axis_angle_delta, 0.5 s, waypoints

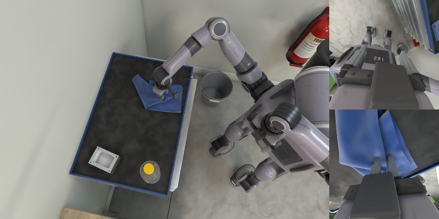R 388 -482 24, -5 -5 -100, -93 -37 6, 26. L 273 -54 293, 0 0 -100, 0 -100 0, 94. Camera 655 -55 1070, -20 -31 -93, -84 54 0

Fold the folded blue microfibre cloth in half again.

right position: 0.0 -0.1 -0.4; rotation: 0.27 0.45 0.85 0.6; gripper: 0.8
left position: 0.1 -0.1 0.0; rotation: 0.38 0.92 -0.08 0.1
